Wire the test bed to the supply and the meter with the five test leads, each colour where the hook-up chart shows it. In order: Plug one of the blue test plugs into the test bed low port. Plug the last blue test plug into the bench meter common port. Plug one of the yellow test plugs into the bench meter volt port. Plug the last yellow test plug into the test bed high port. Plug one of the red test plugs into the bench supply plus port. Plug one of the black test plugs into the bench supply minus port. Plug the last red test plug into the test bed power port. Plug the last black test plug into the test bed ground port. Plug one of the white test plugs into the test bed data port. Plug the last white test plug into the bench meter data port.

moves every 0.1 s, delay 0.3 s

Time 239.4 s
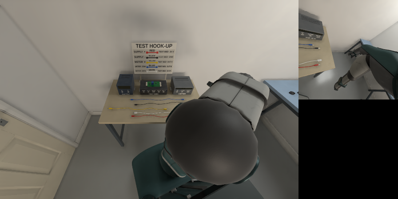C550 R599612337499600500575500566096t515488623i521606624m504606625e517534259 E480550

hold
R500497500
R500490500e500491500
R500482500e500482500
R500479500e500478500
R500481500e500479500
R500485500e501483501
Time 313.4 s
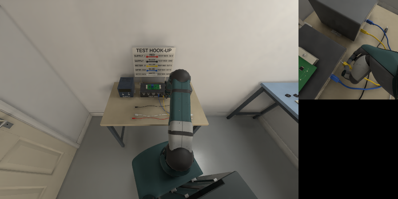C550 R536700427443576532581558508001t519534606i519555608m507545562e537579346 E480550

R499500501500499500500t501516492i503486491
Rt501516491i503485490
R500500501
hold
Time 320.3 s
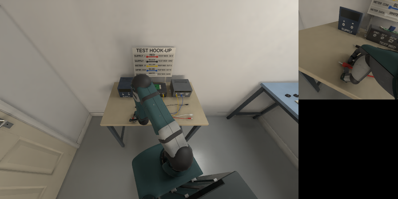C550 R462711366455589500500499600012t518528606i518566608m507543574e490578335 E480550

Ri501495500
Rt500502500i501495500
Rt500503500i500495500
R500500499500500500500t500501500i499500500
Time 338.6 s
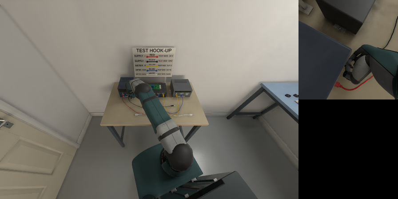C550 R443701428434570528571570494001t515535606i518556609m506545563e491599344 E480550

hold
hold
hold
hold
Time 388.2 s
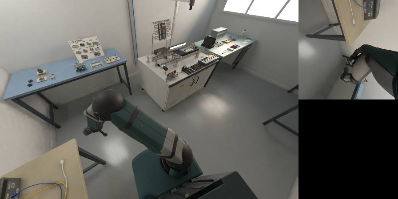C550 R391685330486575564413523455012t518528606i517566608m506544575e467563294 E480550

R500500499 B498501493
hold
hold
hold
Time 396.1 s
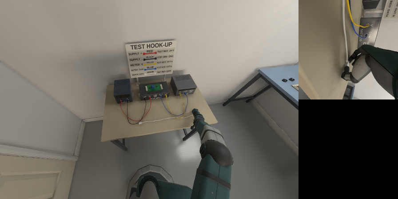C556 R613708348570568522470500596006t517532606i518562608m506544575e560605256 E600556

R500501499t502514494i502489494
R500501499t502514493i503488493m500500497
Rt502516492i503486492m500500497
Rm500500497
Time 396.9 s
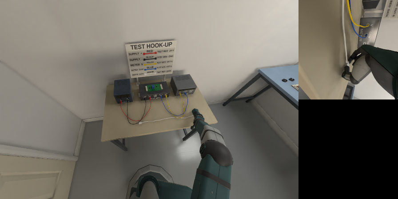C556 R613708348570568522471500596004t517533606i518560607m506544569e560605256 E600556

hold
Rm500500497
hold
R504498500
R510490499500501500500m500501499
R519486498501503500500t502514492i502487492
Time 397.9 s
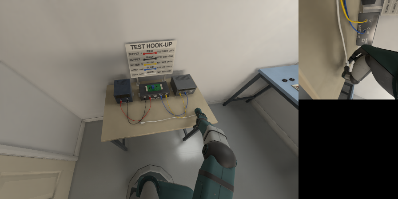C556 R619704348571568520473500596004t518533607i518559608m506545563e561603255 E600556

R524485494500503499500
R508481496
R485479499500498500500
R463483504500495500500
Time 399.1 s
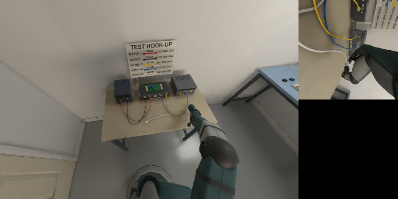C556 R596693352568568528462500592004t518533607i519559608m506545562e553590256 E600556

R437496513500490501500i501492496
R438498512500490500500i501493497
R441499512500491500500
R450499510500492501500
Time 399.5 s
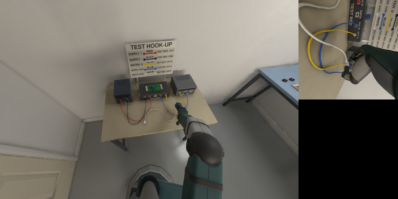C556 R569691357563568538448500586004t518533607i519559608m506545562e541586258 E600556

R463498507500494500500
R478498504
R490499502
R497500500500500501500
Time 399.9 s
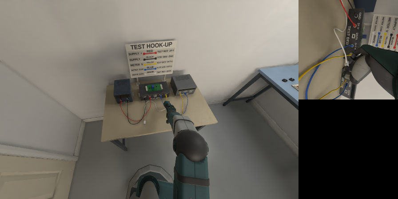C556 R546691362558568545438500578004t518533607i519559608m506545562e531585260 E600556

hold
R499500500
hold
hold
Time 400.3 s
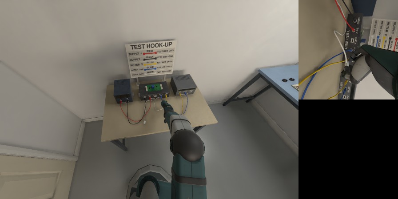C556 R542691363557568546437500577004t518533607i519559608m506545562e528585260 E600556

hold
B501500501
B505500505
B511500510
B518500515
B523500519
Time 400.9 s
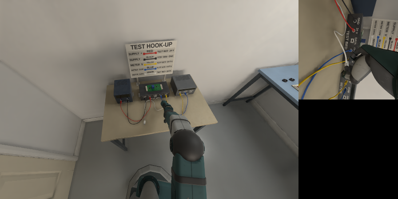C556 R542691363557568546437500577004t518533607i519559608m506545562e528585260 E600556

B528501524
R499499500 B534501529
B539501533
B544501537
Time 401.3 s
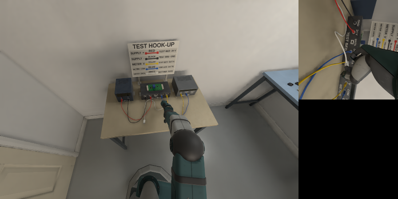C556 R542691363557568546437500577004t518533607i519559608m506545562e528585260 E600556

B549502541
R499500500 B553502546
B556503548
B560503551
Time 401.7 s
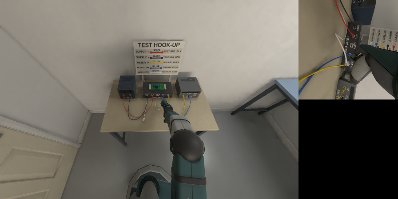C556 R542690363556568546436500577004t518533607i519559608m506545562e528585260 E600556

B564503553
B567503556
B569504559
R499500500 B570504561
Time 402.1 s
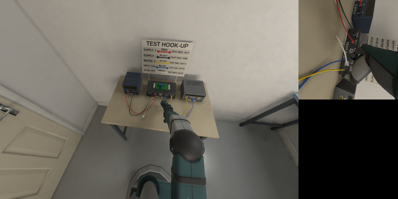C556 R542690363556568546436500577004t518533607i519559608m506545562e526585261 E600556

B571504561
B572504561
B573504561
B573505562
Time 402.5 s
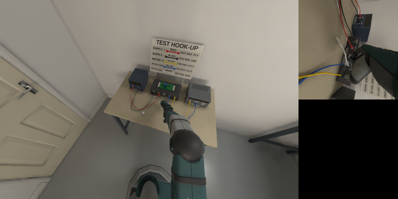C556 R541690363556568547436500577004t518533607i519559608m506545562e526585261 E600556

B572505562
B571504559
B570504557
B568504558
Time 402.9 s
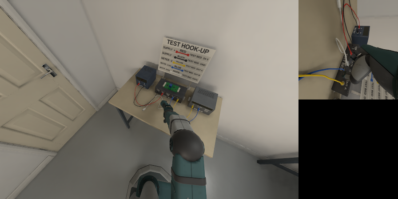C556 R541690363556568547436500577004t518533607i519559608m506545562e528585261 E600556

B566504555
B563504552
B559503550
R500500500 B555503546
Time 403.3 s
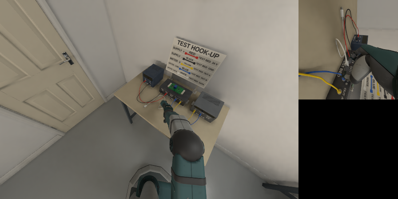C556 R541690363556568547436500577004t518533607i519559608m506545562e528585261 E600556

B552503543
B547502539
B543502535
R500500500 B538502532
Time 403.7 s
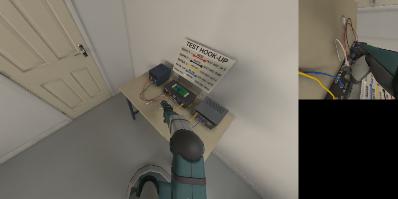C556 R541691363556568547436500577004t518533607i519559608m506545562e528585261 E600556

B532502526
B527501520
B521501515
R501500499 B516501511
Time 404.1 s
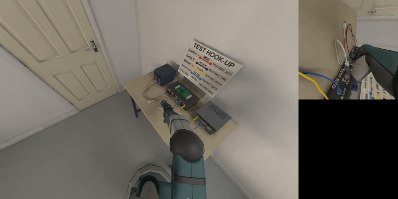C556 R541691363556568547436500577004t518533607i519559608m506545562e527585261 E600556

B510501507
hold
hold
hold
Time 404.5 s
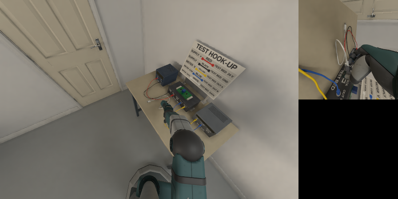C556 R542691363556568546437500577004t518533607i519559608m506545562e527585261 E600556

hold
hold
hold
hold
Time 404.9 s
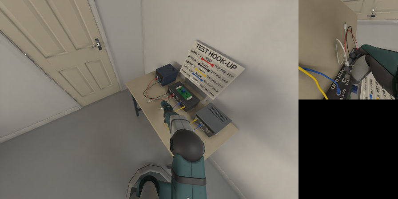C556 R542691363557568546437500577004t518533607i519559608m506545562e528585260 E600556

hold
hold
R508500509499502501500
R517501519498503501500
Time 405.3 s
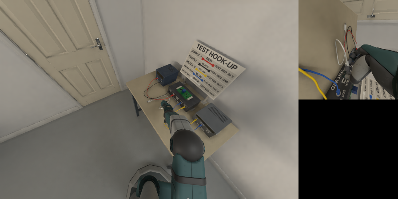C556 R542691363557568546437500577004t518533607i519559608m506545562e528585260 E600556

R525502526498504501500
R528503529498505502500t501508495i501491495
R526506526498504501500t502510494i502490494
R523510521499503500500t501512494i502489494
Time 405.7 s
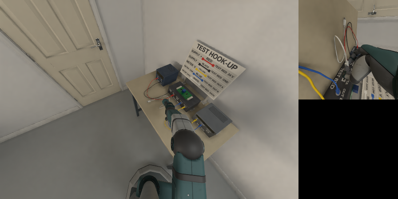C556 R547691369557570543439501579004t517533607i519559608m506545562e529589261 E600556

R517511515500502500500t501513493i502487493
R512510509t501515492i502486492
R506505504t501515491i503485491
Rt501514492i502487492
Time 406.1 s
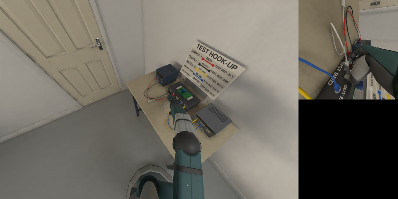C556 R558695379558572538444502582004t518533607i518559608m506545562e534603264 E600556

R500500499500500500500t502510494i497491494
R500500499t502506496i498493496
hold
Ri500493496
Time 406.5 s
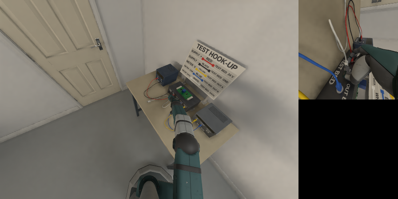C556 R560697381559572538444502583004t517533606i522559608m506545562e535609265 E600556

hold
hold
hold
hold
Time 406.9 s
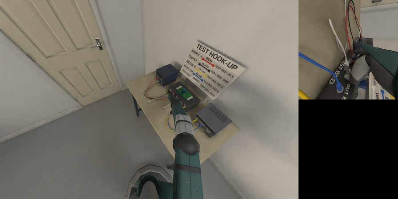C556 R560697381559572537444503583004t519533606i518559608m506545562e535609265 E600556

hold
hold
hold
R501500500
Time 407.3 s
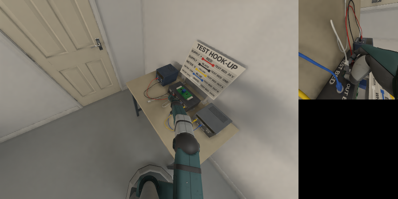C556 R560697381559572537444503583004t519533606i518559608m506545562e535609265 E600556

R503499501
R505499502
R504499502
R502500501500500500500
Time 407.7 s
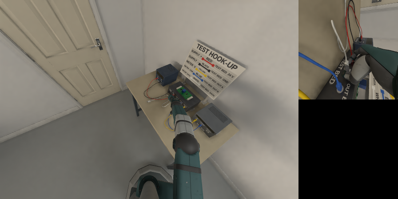C556 R561697381559572537444503583004t519533606i518559608m506545562e536610265 E600556

R502500502
R503500502t499506498
R504500502
R505500502500500499500
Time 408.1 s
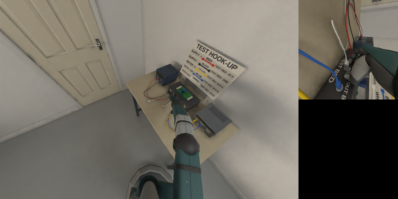C556 R562697382559572537445503583004t519534606i518559608m506545562e536611265 E600556

R505500502t500507497i502492496
Rt500508496i502491496
R500500500t500511494i502489494 B500500500
Ri502488493
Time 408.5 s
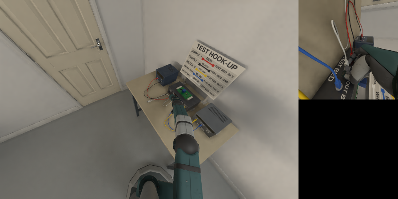C556 R563697382560571537445504583004t518533606i518559608m506545562e537613265 E600556

Rt500512494i502487493
R500500500
hold
hold
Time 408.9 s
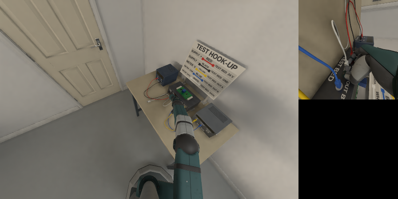C556 R563697382560571537445503583004t518533606i518559608m506545562e537613265 E600556

R503499501501501501500t501514493i503486492
R506499502t501515492i503484491
R508499503500501500500
R509500504
R508501504
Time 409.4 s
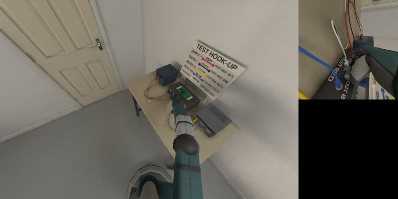C556 R564697382560571537445503583004t518533606i518559608m506545562e537613265 E600556

R506501504
R507501503
hold
hold
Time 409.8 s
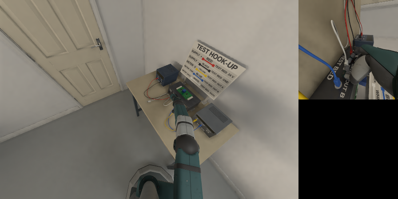C556 R566696383560571536446503584004t519533606i520559608m506545562e538616265 E600556

hold
R502501500
R499502497t500512494i501487493
R498502497t500504498i500495498
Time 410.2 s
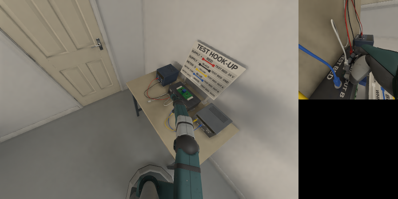C556 R566696384560571536446503584004t519533606i520559608m506545562e538616265 E600556

R498502498t500498500i499501500
Rt501496500i499503499
R500501499t500495500i499505499
R499500499500500500500t499492500i498509499m500499505
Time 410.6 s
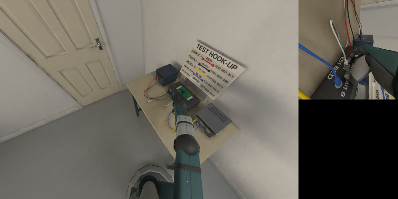C556 R565696383560571537446503584004t519533606i520560609m506545562e537614265 E600556

Rt498495501i497508500m500498507
Ri498504500m500498508
R499499499t499498501i499500500m500500506
R494494496500499500500m500501505
